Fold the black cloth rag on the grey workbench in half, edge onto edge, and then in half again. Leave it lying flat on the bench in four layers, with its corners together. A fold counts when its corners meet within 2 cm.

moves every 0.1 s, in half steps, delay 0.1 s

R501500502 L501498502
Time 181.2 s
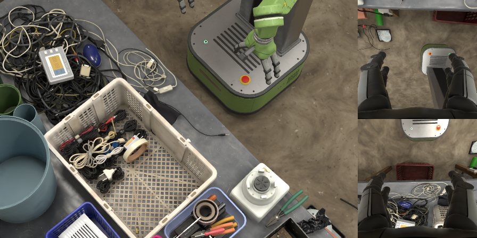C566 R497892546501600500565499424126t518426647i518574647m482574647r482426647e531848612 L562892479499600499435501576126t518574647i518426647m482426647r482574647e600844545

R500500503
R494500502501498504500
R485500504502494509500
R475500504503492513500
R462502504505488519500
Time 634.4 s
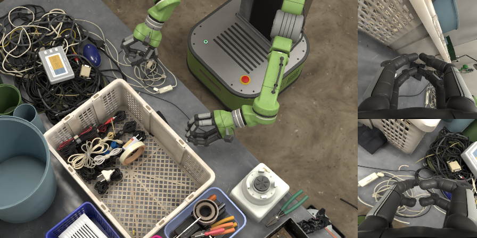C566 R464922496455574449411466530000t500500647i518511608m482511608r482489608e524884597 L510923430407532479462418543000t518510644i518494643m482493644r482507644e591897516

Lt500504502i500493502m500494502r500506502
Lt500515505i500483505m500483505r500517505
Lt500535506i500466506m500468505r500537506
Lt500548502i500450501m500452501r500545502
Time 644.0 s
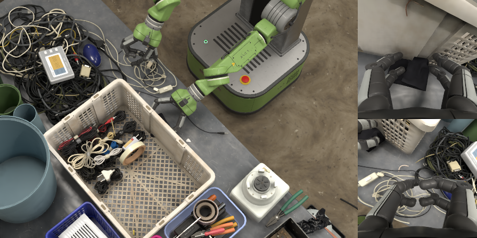C566 R463922496455574449411466530000t500500647i518511608m482511608r482489608e524884597 L483936446423539449437469572062t518539647i518461647m482461646r482539647e587901530

L487494513478494507500
L487496513479494506500m500501500
L489498511484496505500m500506500
L492502509m500507500
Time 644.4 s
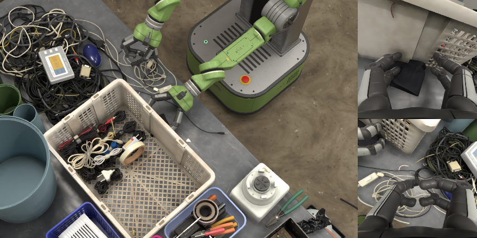C566 R464922496455574449411466530000t500500647i518511608m482511608r482489608e524884597 L481935448424528442436477573064t518540647i518460647m482454646r482540647e587901533

L495506506496500501500
L498506504
L497504502
L498500501
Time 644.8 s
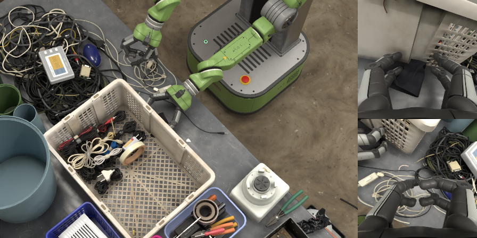C566 R463922496455574449411466530000t500500647i518511608m482511608r482489608e524884597 L480936449424526441436479574064t518540647i518460647m482459646r482540647e587902533

hold
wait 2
L498498504
L496498508m500501501
L495498509
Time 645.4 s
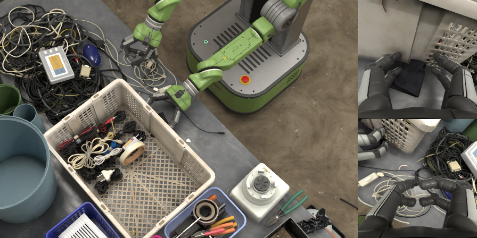C566 R463922496455574449411466530000t500500647i518511608m482511608r482489608e524884597 L479936449424526441436479573064t518540647i518460647m482459646r482540647e586901532

L495498509m500501500
L493498508
L493498508
hold
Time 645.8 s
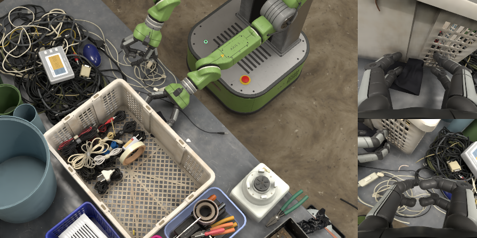C566 R463922496455574449411466530000t500500647i518511608m482511608r482489608e524884597 L478936451424526441436479574064t518540647i518460647m482460647r482540647e586901533

hold
hold
L501496502504500502500
L503494500508502504500
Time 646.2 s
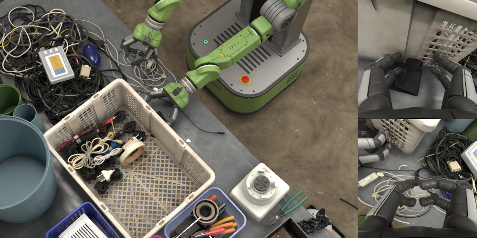C566 R463922496455574449411466530000t500500647i518511608m482511608r482489608e524884597 L477936451424526441436479574064t518540647i518460647m482460646r482540647e586901533

L504492499515502506500
L504490499521504507500
L504486502523504507500
L504484502523504507500
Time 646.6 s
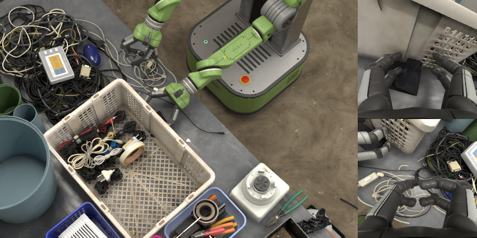C566 R463922496455574449411466530000t500500647i518511608m482511608r482489608e524884597 L478935451422529445438469572064t518540647i518460647m482461646r482540647e586901532

L504486499522504508500
L504486499522504508500
L503490500518504507500
L501490502511504504500
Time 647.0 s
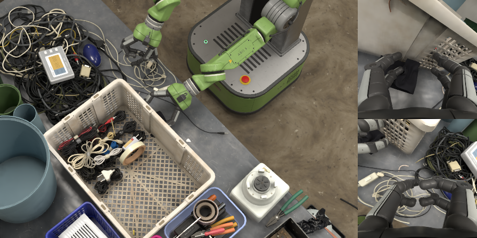C566 R463922496455574449411466530000t500500647i518511608m482511608r482489608e524884597 L479933451419533452442455567064t518540647i518460647m482460646r482540647e587901532

L503496500506502501500
hold
L501498502
hold
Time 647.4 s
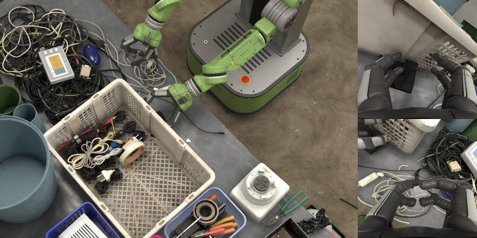C566 R463922496455574449411466530000t500500647i518511608m482511608r482489608e524884597 L479932451418534455443450566064t518540647i518460647m482461646r482540647e587901531

Lt500497500i500503500m500503500r500497500
L504502499t500491500i500508500m500508500r500492500
L506506495t500488500i500512500m500512500r500488500
L508508494t500488500i500512500m500512500r500488500
L508506494t500487500i500513500m500512500r500488500
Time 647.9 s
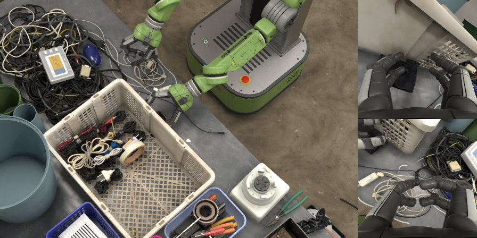C566 R463922496455574449411466530000t500500647i518511608m482511608r482489608e524884597 L479932451418534455443450566050t518532647i518466647m482467647r482534647e587901531

L509506495t500494500i500511500m500511500r500489500
L509506495t500494500i500506500m500505500r500495500
L506504495t500498500i500501500
L505504496t500494498i500506498m500505498r500495498
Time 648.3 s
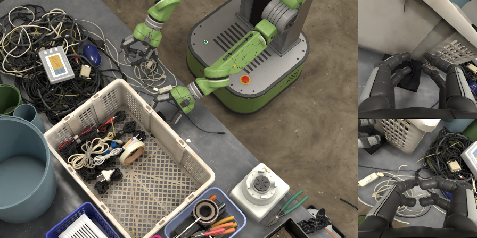C566 R463922496455574449411466530000t500500647i518511608m482511608r482489608e524884597 L481934449418534455443450566026t518521647i518479647m482479647r482521647e587902531

Lt500499500i500502500m500502500r500498500
hold
hold
hold
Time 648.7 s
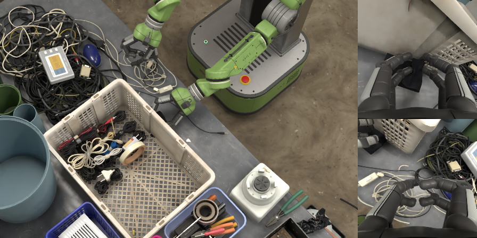C566 R463922496455574449411466530000t500500647i518511608m482511608r482489608e524884597 L481935448418534455443450566022t518519647i518481647m482481646r482519647e587902531

L502500499t500497500i500503500m500502500r500497500
L503504498t500494500i500506500m500505500r500495500
L505504496r500495500
L504502495t500494500i500506500m500505500r500495500
L502500496t500494500i500506500m500505500r500495500
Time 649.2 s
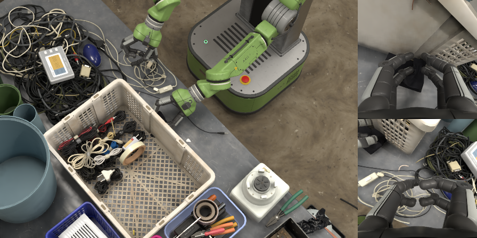C566 R463922496455574449411466530000t500500647i518511608m482511608r482489608e524884597 L482936448418534455443450566012t518514647i518486647m482485647r482515647e587902530

L502502499t500494500i500506500m500505500r500495500
L503500500t500494500i500506500m500505500r500495500
Lt500494500i500506500m500505500r500495500
Lt500494500i500506500m500505500r500495500
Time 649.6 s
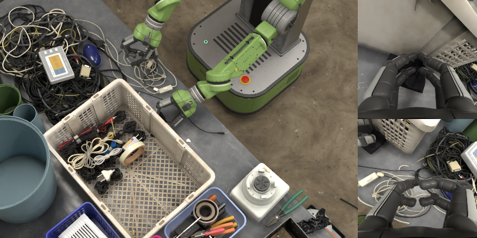C566 R463922496455574449411466530000t500500647i518511608m482511608r482489608e524884597 L482936447418534455443450566000t518507647i518492647m482490647r482510647e587903530

Lt500494499i500507499m500505500r500494500
Lm500506500r500494500
Li500508498m500507499r500493499
Lt500496498i500506497r500494498
Lt500492496i500512495m500510495r500490495
Lt500488494i500517492m500515492r500484492
Lt500485493i500521490m500520490r500480490
Li500521489r500480490
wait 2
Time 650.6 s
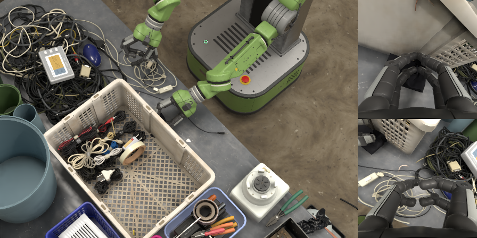C566 R463922496455574449411466530000t500500647i518511608m482511608r482489608e524884597 L482936447418534455443450566000t518504648i518493648m482492648r482507648e587903530

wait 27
L503498500
L504496499
L507494499
L509490498
L511490494
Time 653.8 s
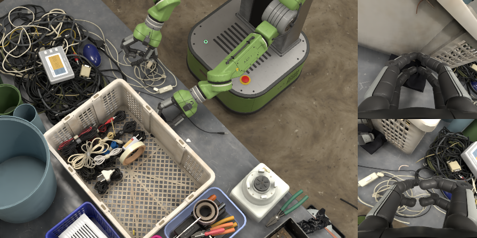C566 R463922496455574449411466530000t500500647i518511608m482511608r482489608e524884597 L483935447418534455443450566000t518504648i518493648m482492648r482507648e587903530

L513492490
L516494488
L516496485
L515498486
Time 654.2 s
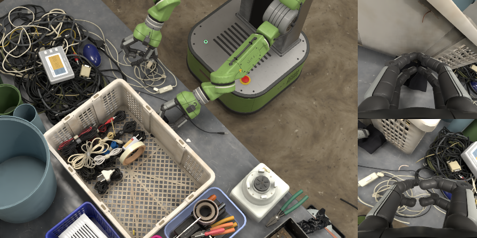C566 R463922496455574449411466530000t500500647i518511608m482511608r482489608e524884597 L486934444418534455443450566000t518504648i518493648m482492648r482507648e588903530

L513500487
L513500490
L513500490
L509500493
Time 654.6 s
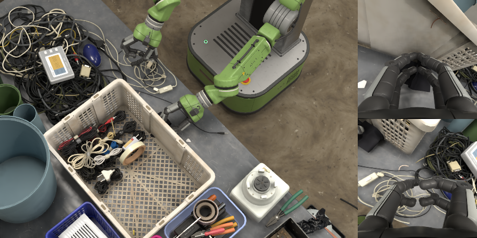C566 R463922496455574449411466530000t500500647i518511608m482511608r482489608e524884597 L488934442418534455443450566000t518504648i518493648m482492648r482507648e588903529

L505500494
L503500498
hold
hold
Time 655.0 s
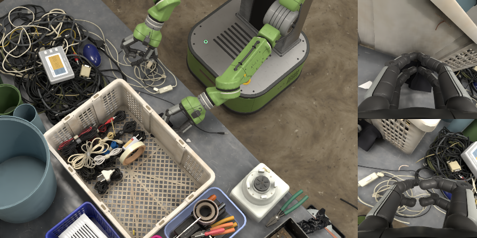C566 R463922496455574449411466530000t500500647i518511608m482511608r482489608e524884597 L489935440418534455443450566000t518504648i518493648m482492648r482507648e588903529

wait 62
L502498499
L503498498
L506500495
L508500491
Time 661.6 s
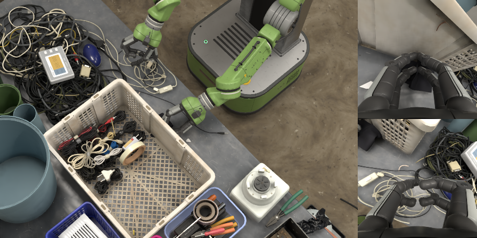C566 R463922496455574449411466530000t500500647i518511608m482511608r482489608e524884597 L490935440418534455443450566000t518504648i518493648m482492648r482507648e588903529

L510500490
L510498490500498500500
L508498491
L508498491
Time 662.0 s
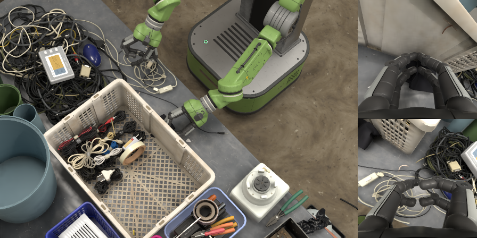C566 R464922496455574449411466530000t500500647i518511608m482511608r482489608e524884597 L492935437418534454443450565000t518504648i518493648m482492648r482507648e588903528

L507500492
L506500495
hold
hold
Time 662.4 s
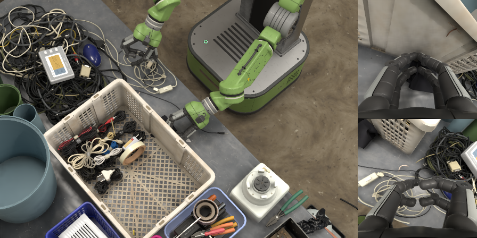C566 R464922496455574449411466530000t500500647i518511608m482511608r482489608e524884597 L493935436418534454443450565000t518504648i518493648m482492648r482507648e588903527

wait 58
L500498503498500497500
L498498504494502492500
L495500506491504485500
L495500506490504480500
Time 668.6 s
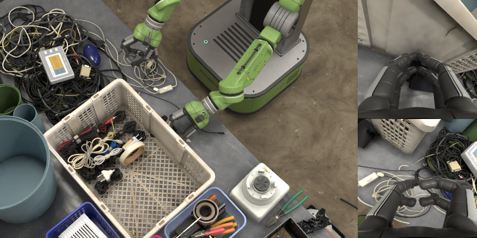C566 R464922496455574449411466530000t500500647i518511608m482511608r482489608e524884597 L493935436419536454442453566000t518504648i518493648m482492648r482507648e588903527

L495502506490504480500
L495502506491502485500
L496504505494502489500
L500504503
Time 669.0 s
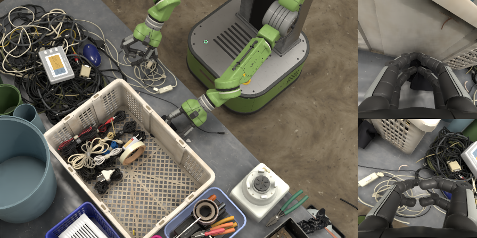C566 R463922496455574449411466530000t500500647i518511608m482511608r482489608e524884597 L491936437422542453438465571000t518504648i518493648m482492648r482507648e587901527

L501504502499500498500
hold
L501500502
hold
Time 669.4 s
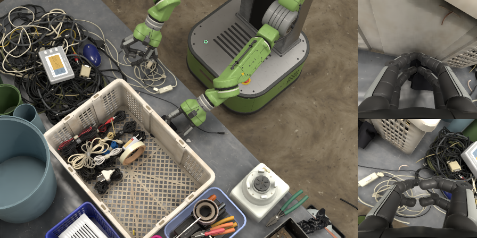C566 R464922496455574449411466530000t500500647i518511608m482511608r482489608e524884597 L491937437423544453438468571000t518504648i518493648m482492648r482507648e587901527

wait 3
L501500502
hold
L501502502
hold
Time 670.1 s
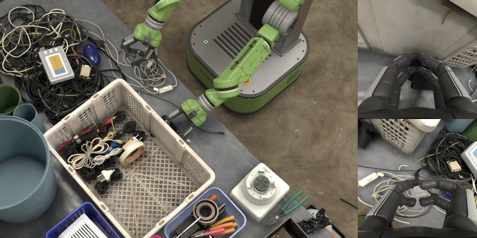C566 R464922496455574449411466530000t500500647i518511608m482511608r482489608e524884597 L492938437423544453438468571000t518504648i518493648m482492648r482507648e587901527

L500502503
hold
hold
L501502502
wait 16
L504502505
L506502508
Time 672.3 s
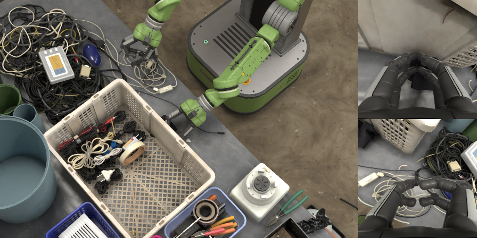C566 R464922496455574449411466530000t500500647i518511608m482511608r482489608e524884597 L491938437423543453438468571000t518504648i518493648m482492648r482507648e587902527

L506502511
L506502511
L506502511
L507502509
